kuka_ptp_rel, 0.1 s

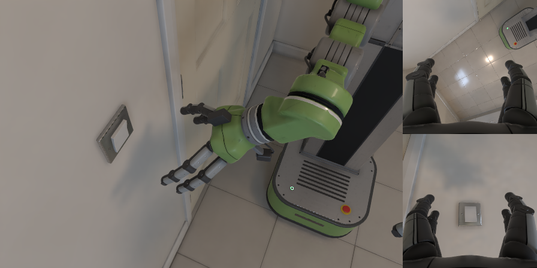R joints 4 20 60 47 87 129 94, 621 -418 1190, 17 -72 -67, 97 23 0, 126, tips 18 -74 146, 18 73 147, -18 74 146, -18 -74 147. L joints -17 69 46 11 121 164 96, 631 -38 1306, 4 -27 -96, -82 55 -19, 126, tips 18 74 147, 18 -74 147, -18 -74 147, -18 74 147. Torso joints 767. Camera 883 -266 1716, -48 -22 -85, -41 91 0

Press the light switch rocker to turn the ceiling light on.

END
